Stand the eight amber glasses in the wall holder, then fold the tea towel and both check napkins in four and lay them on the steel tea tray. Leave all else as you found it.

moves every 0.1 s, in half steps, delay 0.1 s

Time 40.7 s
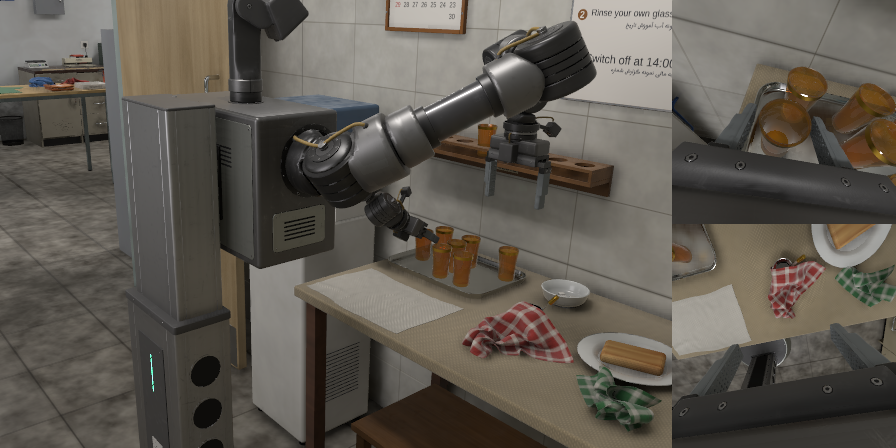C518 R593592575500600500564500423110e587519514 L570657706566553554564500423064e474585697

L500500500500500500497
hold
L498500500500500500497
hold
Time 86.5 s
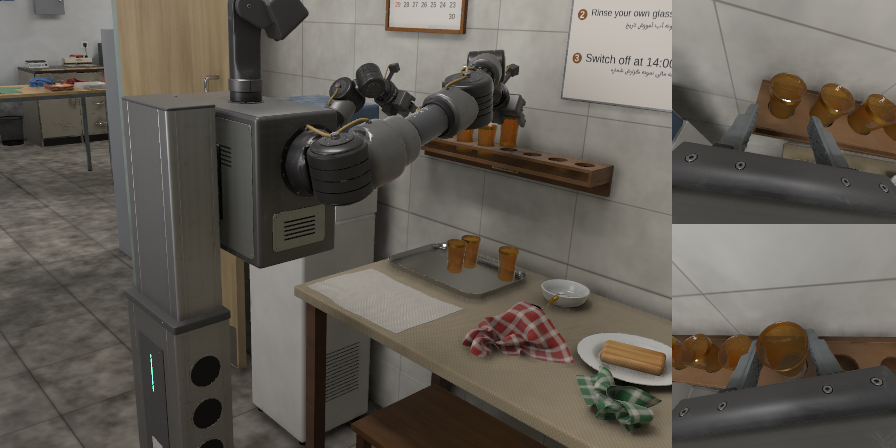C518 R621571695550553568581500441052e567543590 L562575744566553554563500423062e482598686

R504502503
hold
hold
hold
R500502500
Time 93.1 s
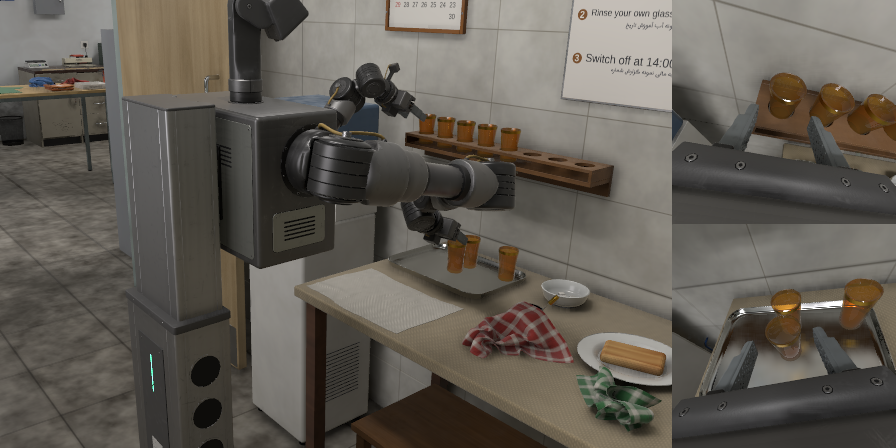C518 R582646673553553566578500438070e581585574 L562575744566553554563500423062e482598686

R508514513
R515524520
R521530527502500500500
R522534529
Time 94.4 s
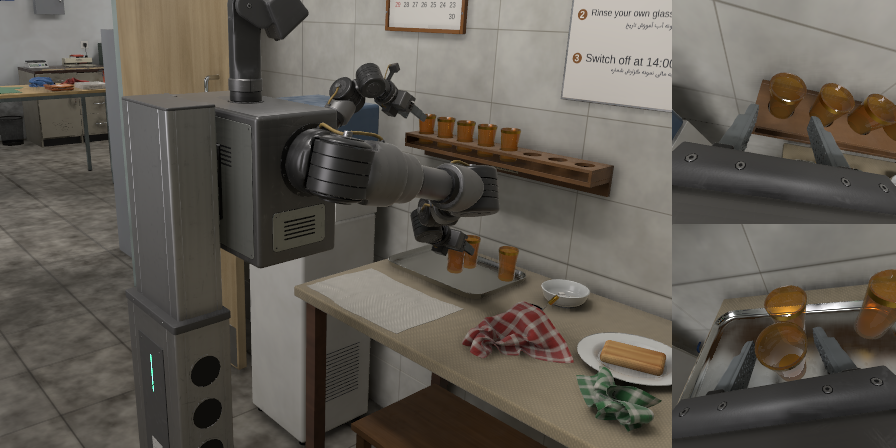C518 R589657683553553567578500438070e574589581 L562575744566553554563500423062e482598686

hold
hold
R500500500500500500497
hold
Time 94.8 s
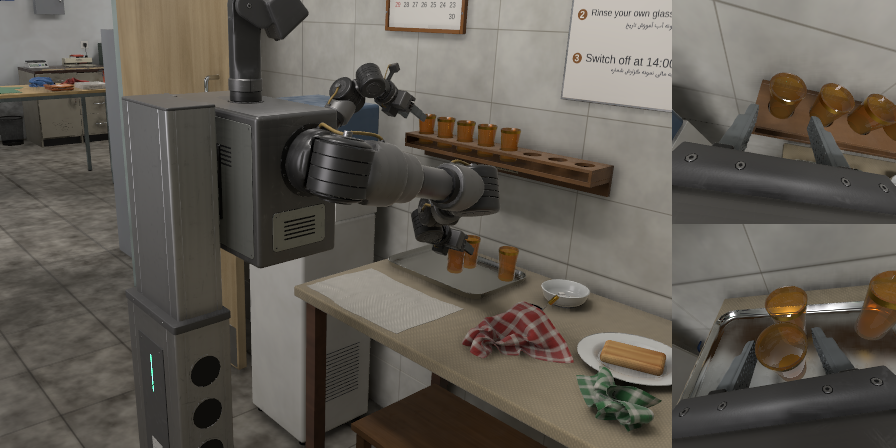C518 R589657683552553567579500438064e575589581 L562575744566553554563500423062e482598686

R498500500500500500497
hold
R500500498500500500497
hold
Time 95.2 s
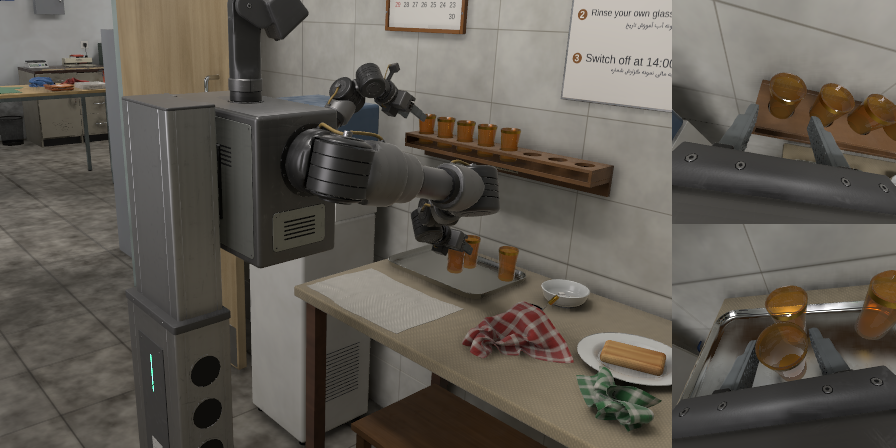C518 R589657683552553567579500438058e575589581 L562575744566553554563500423062e482598686

R500500500500500500497
hold
R500500500500500500497
hold
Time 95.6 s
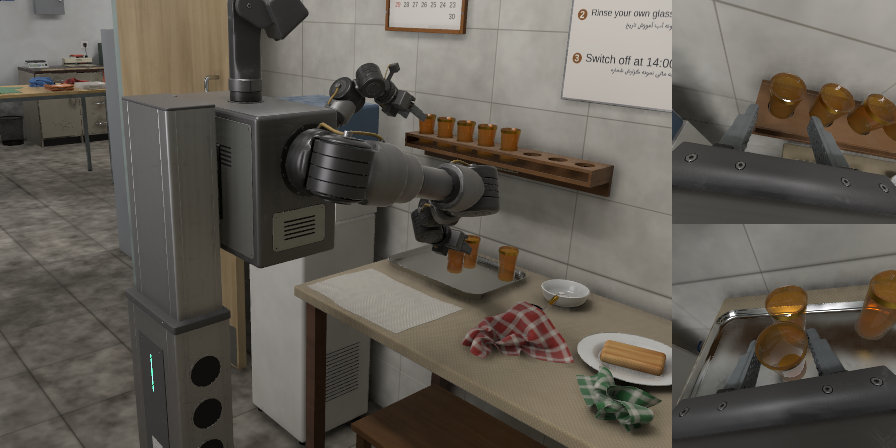C518 R589657683552553567579500438052e574589581 L562575744566553554563500423062e482598686

R500500500500500500497
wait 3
R500490500
R500478500
R500462500500502502500
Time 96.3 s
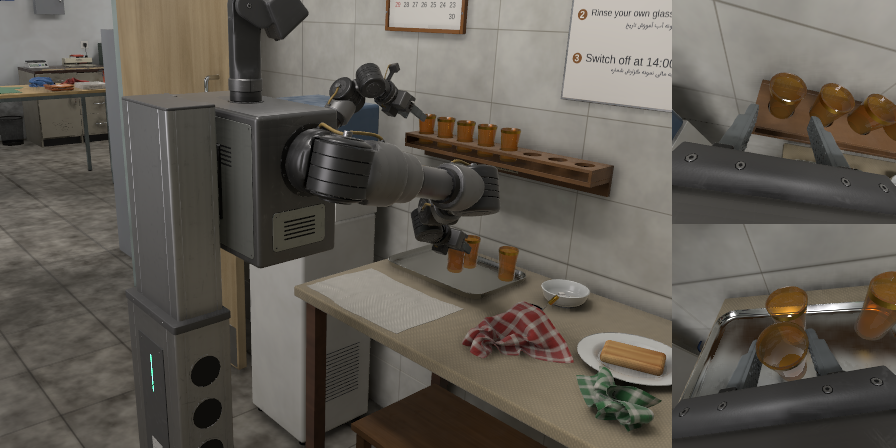C518 R589655683552553567579500438052e575588581 L562576744566553554563500423062e482598686

R500450498e513472496
R500434498e515462496
R502422500e515460494
R502412498e515456492
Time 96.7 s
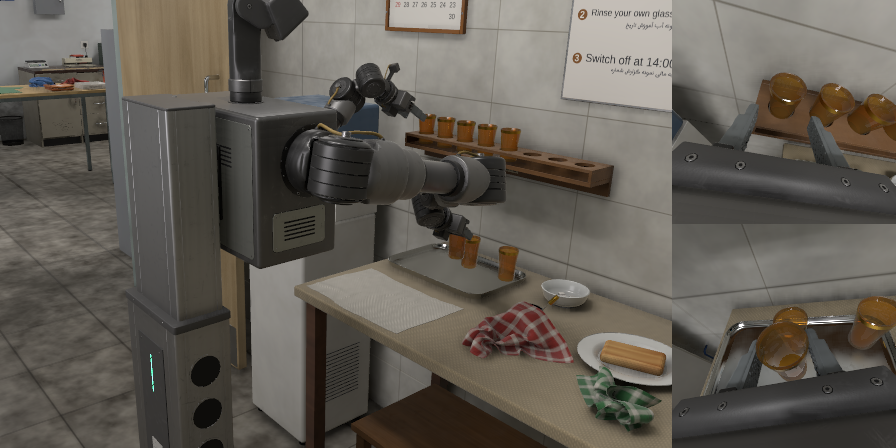C518 R589644683553553566578501438052e577583580 L562575744566553554563500423062e482598686

R507404495e515452490
R513402490e516450486
R522404487500502500500e518452484
R529406482e517448480
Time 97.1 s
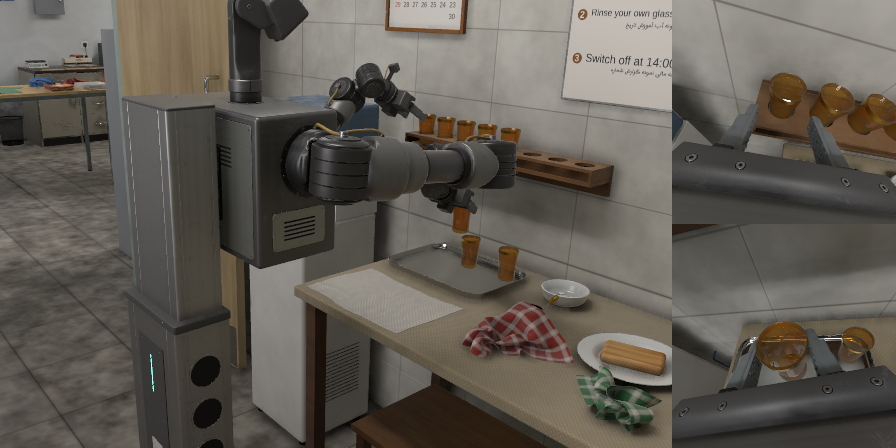C518 R592622681553553566578501437052e582571576 L562575744566553554563500423062e482598686

R531406480500502500500e515448478
R531406478e517450478
R531408478500502500500e513448480
R533408476e511444477
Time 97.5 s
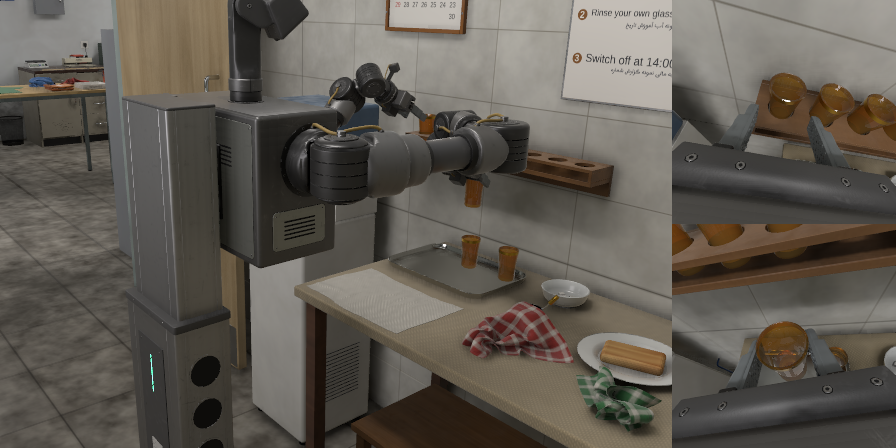C518 R598603676554553566577501437052e585560571 L562576744566553554563500423062e482598686

R531406478e509446479
R531408478500502500500e505446478
R531408478e503446480
R539410483e500448482
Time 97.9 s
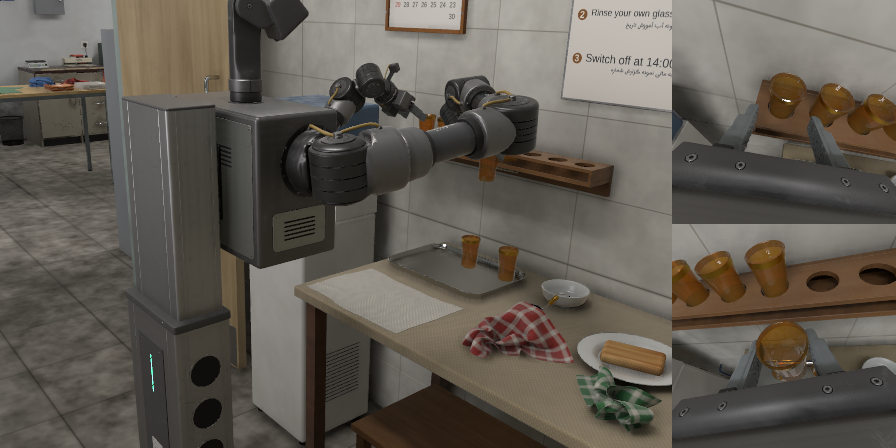C518 R605584671554553565577501436052e586549567 L562576744566553554563500423062e482598686

R548416490500502500500
R564434506
R576458522
R578484535
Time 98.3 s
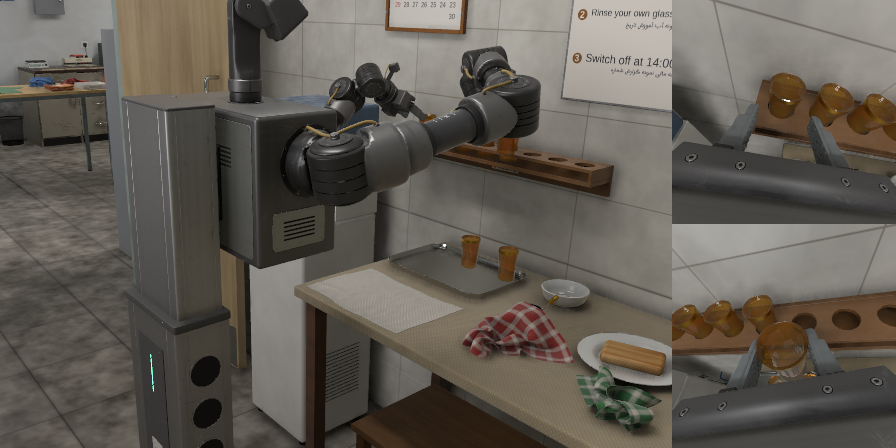C518 R616571671554553565576501435052e586543565 L562575744566553554563500423062e482598686

R572500538
R562506534500502498500
R549506529
R534506521
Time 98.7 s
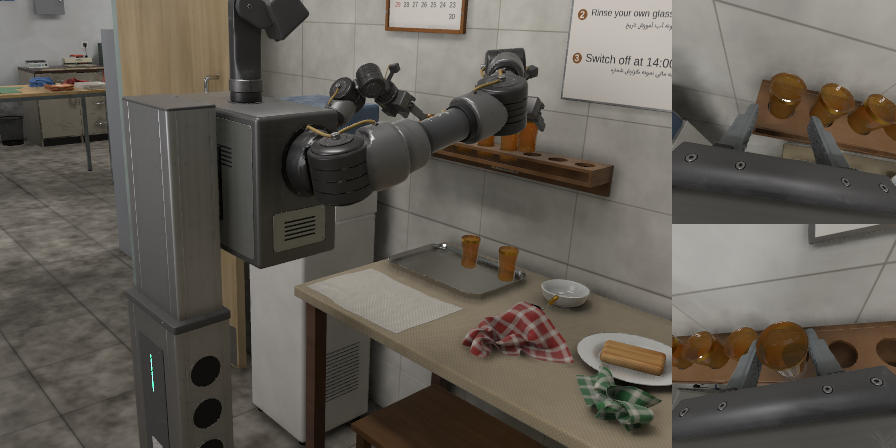C518 R630570678555554564576500435052e582543572 L562576744566553554563500423062e482598686

R524506515
hold
hold
R500498500
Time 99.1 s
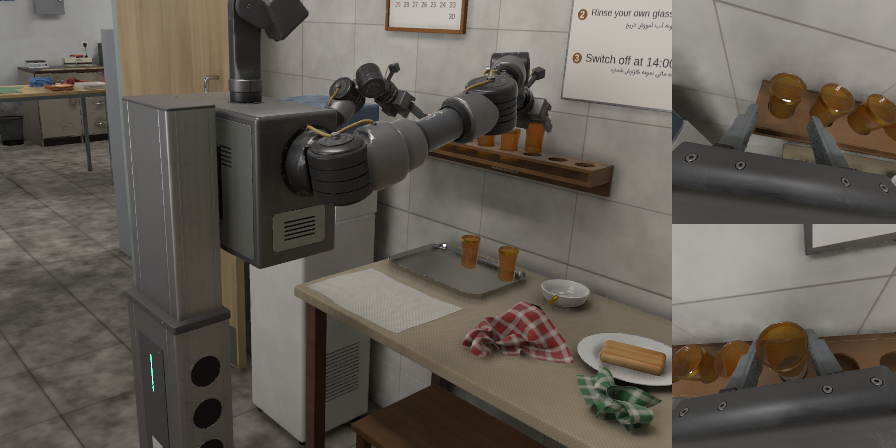C518 R634571681555553564576500435052e578544578 L562576744566553554563500423062e482598686

hold
hold
R498502500
R498506500
R500510498
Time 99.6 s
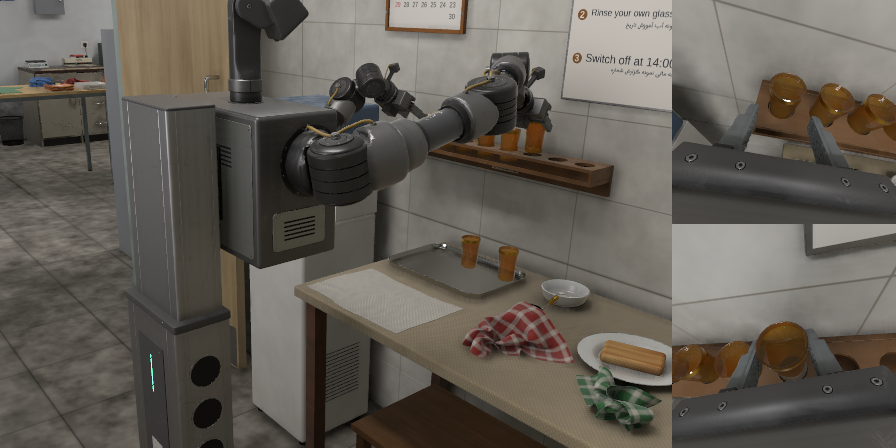C518 R634572681555553564576500435052e578544578 L562575744566553554563500423062e482598686

R500510498
R500512500
R500512500
R500512500
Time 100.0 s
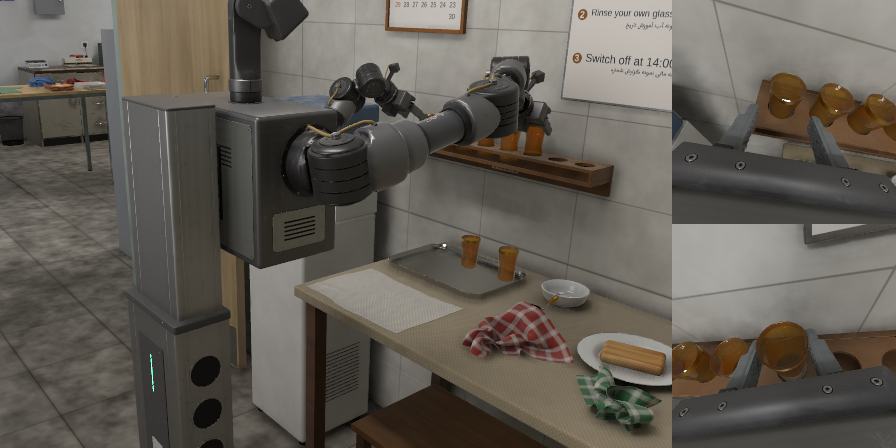C518 R634574681555553564576500435052e579546577 L562575744566553554563500423062e482598686

R500510500e501500496
R500510498
R498510498
R498512500
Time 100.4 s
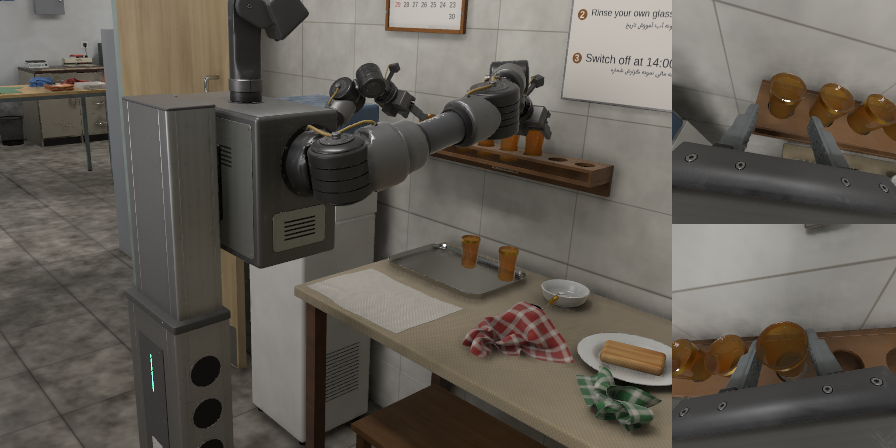C518 R634576681555553564576500435052e580547577 L562575744566553554563500423062e482598686

R500512500
R500510500
R500508500
R500504498
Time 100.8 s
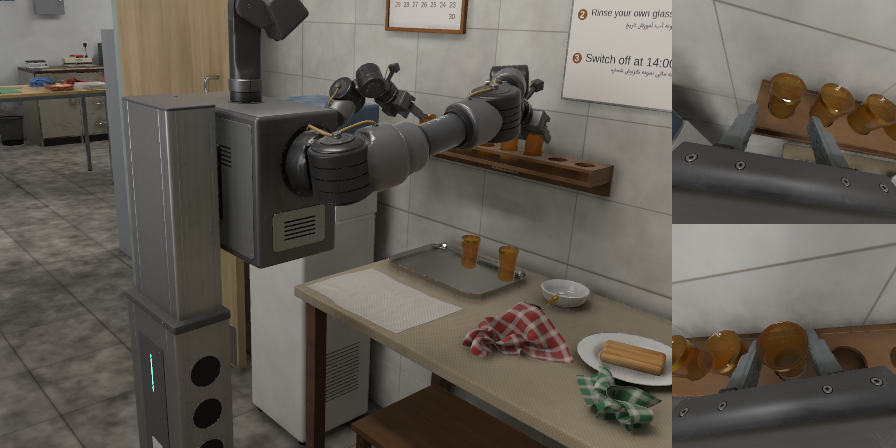C518 R634579681555553564576500435052e580548576 L562576744566553554563500423062e482598686

R498504498
R500506498
R500506500
R500506500
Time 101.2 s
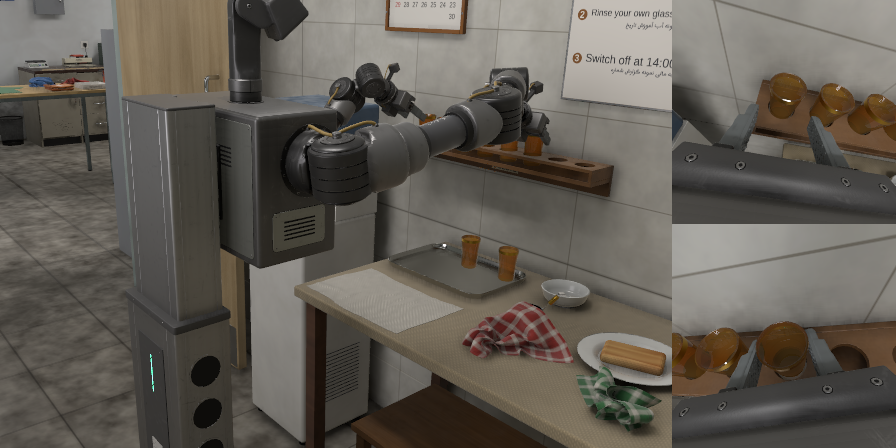C518 R634580681555553564576500435052e581549576 L562575744566553554563500423062e482598686

R500506498
R500500500
hold
hold
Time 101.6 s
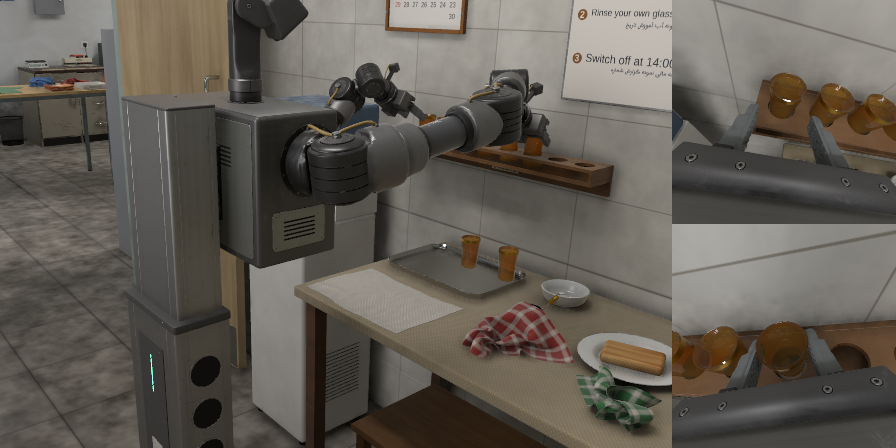C518 R634581681555553564576500435052e580549576 L562575744566553554563500423062e482598686

hold
R500498498
hold
R500500498500500500510
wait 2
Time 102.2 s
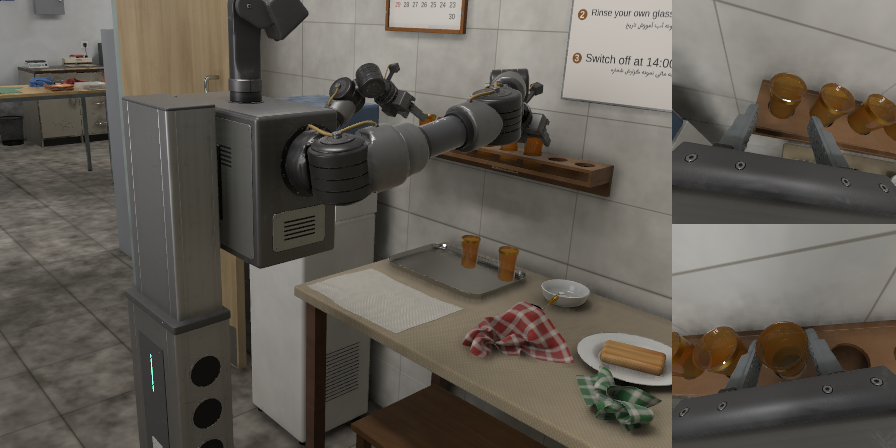C518 R634581681555553564576500435060e581549576 L562576744566553554563500423062e482598686

hold
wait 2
R493496493
R486494484
R477488473
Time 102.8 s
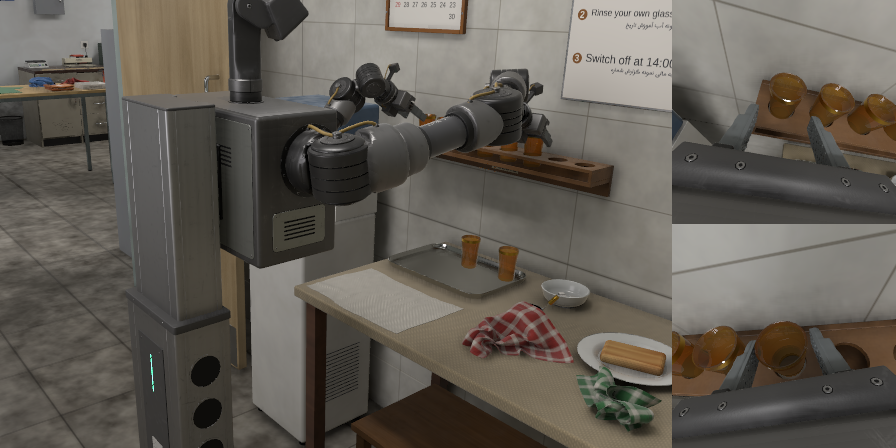C518 R633580680555553564576500435062e582549574 L562576744566553554563500423062e482598686

R470486466
R459490458
R449500457500498500503
R439528472500496500500e520512468
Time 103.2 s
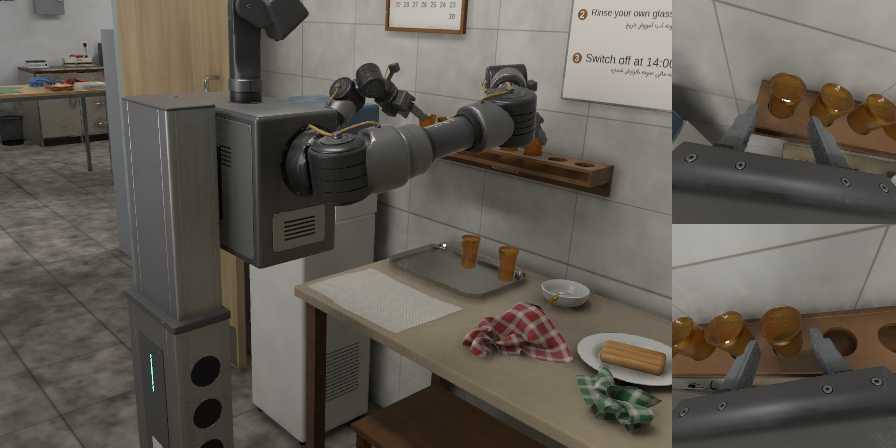C518 R626578673555553564576500435062e588549565 L562575744566553554563500423062e482598686

R435558487500496502505e512526483
R434574499500494502500
R437578504500494500500
R443582507500494500500
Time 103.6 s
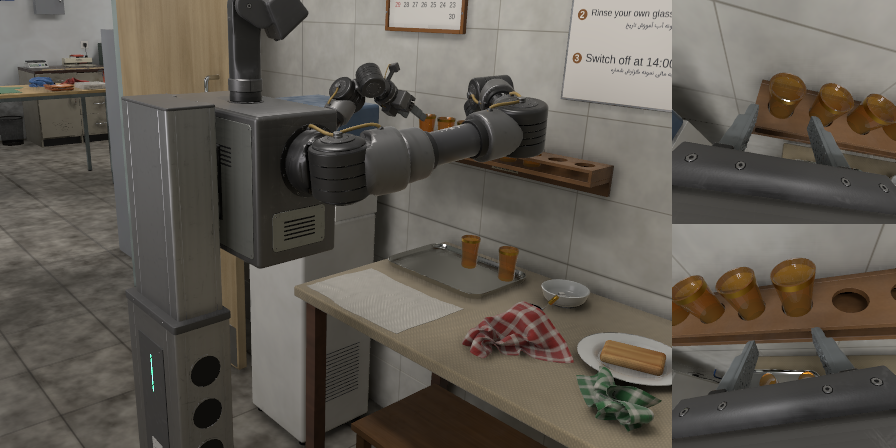C518 R614588670553553566578501437067e589553563 L562575744566553554563500423062e482598686

R448582509500494500500e499546510
R454584512e492542513
R459588517500496500505
R467592520
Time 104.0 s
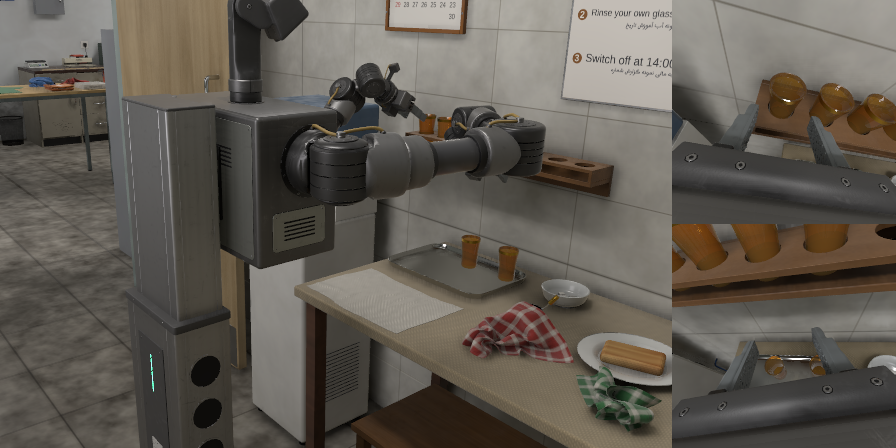C518 R602607673551553568580500440067e589566565 L562575744566553554563500423062e482598686

R477592521
R481590524500500500497e480548526
R483590524e476544529
R485584524e476542527
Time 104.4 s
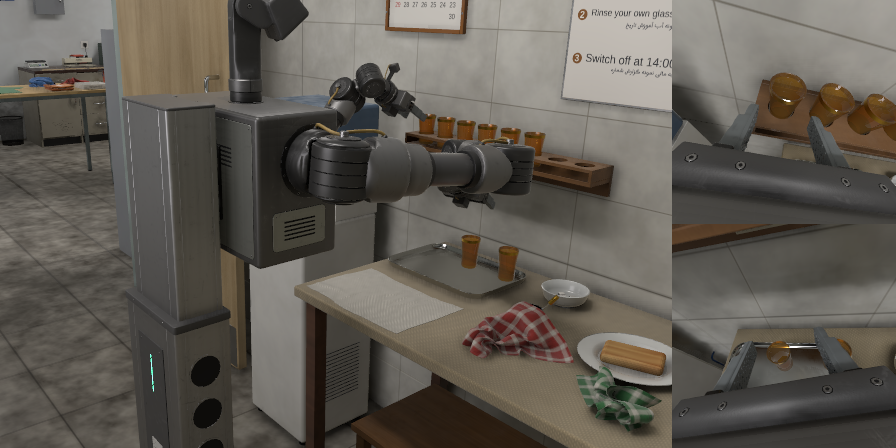C518 R598627678550553568580500440069e585577571 L562575744566553554563500423062e482598686

R485576520
R488562517
R492552513
R494536511
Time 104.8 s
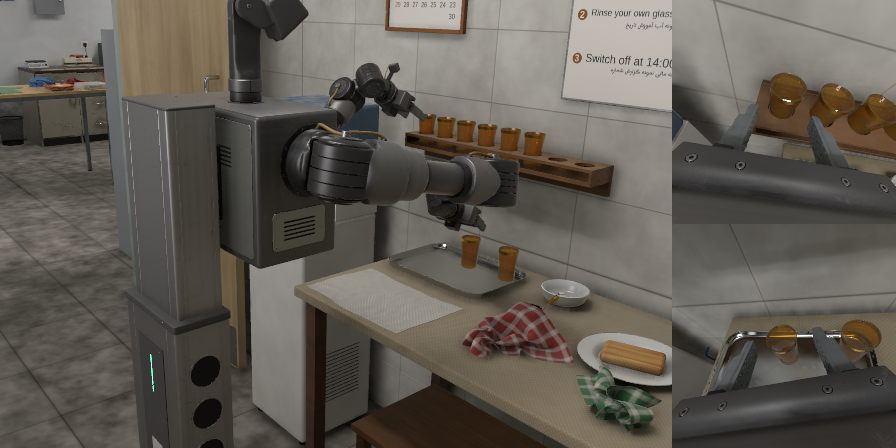C518 R595642682550553568580500440069e580585575 L562575744566553554563500423062e482598686

R495526507
R496512503
hold
hold
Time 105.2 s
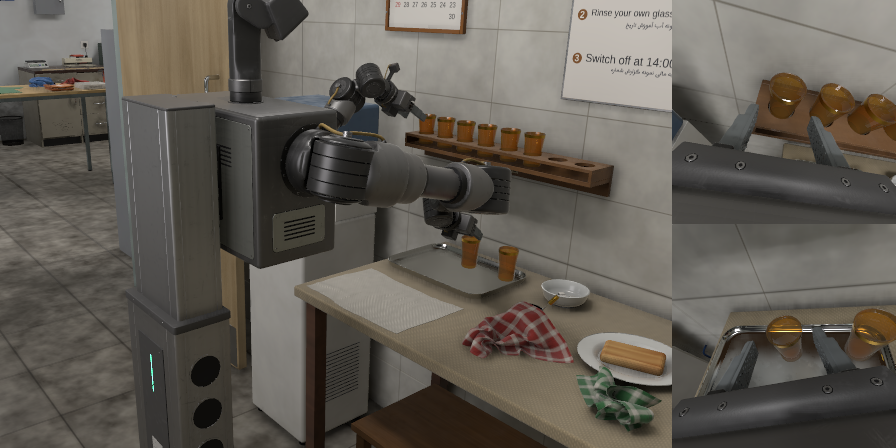C518 R594646683550553568580500441069e579587576 L562575744566553554563500423062e482598686

hold
hold
R503506506
R508512513
R515524520e481506522
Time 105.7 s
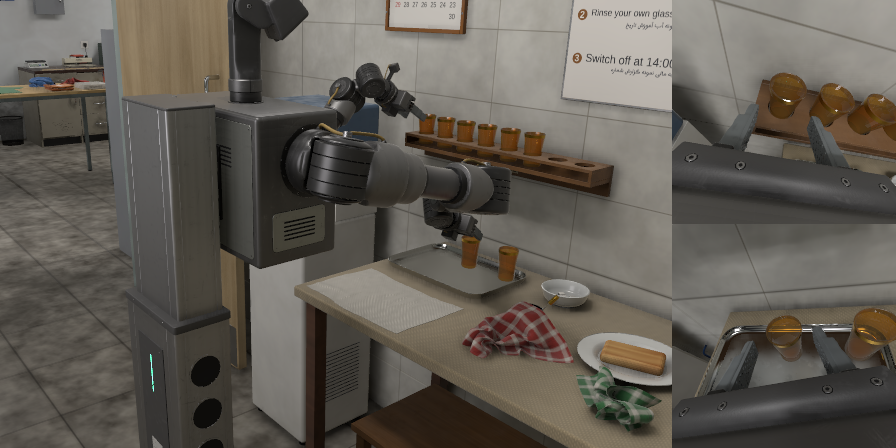C518 R595647684550553568580500441069e578588577 L562575744566553554563500423062e482598686

R521530527
R520532531
R518532529
R517526522
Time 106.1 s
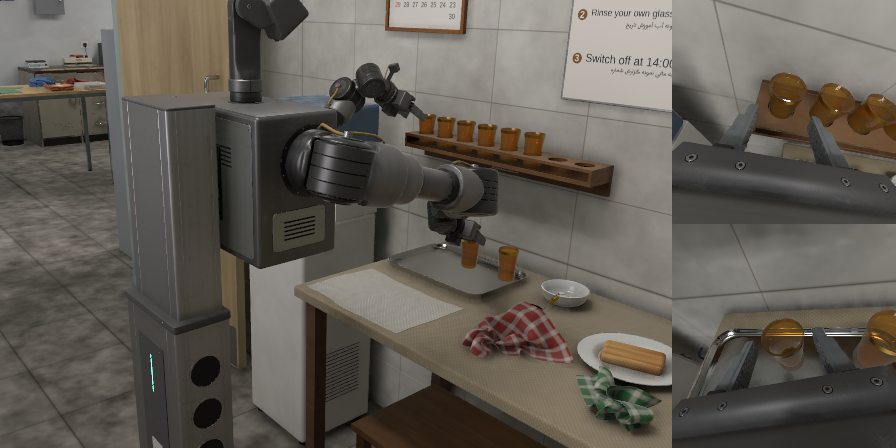C518 R598653689550553568580500441069e573590582 L562575744566553554563500423062e482598686

R512518516
R505510507
hold
R500498500
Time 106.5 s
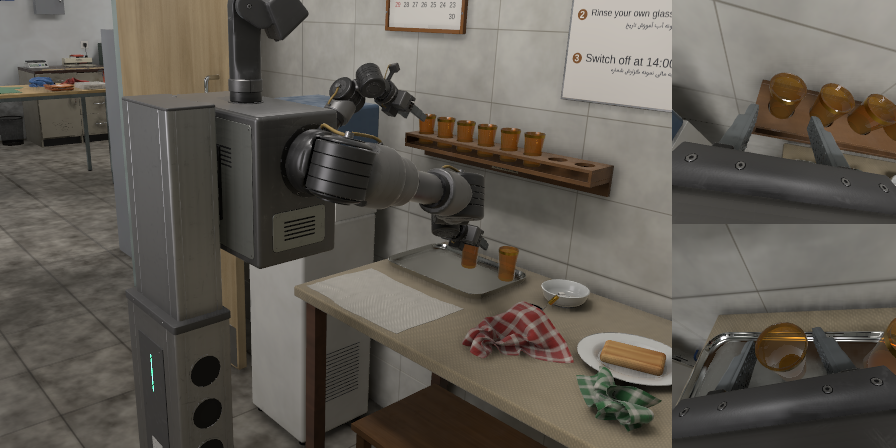C518 R601657693550553568580500440069e568594586 L562575744566553554563500423062e482598686

R500498500
hold
R500500500498500500497
hold
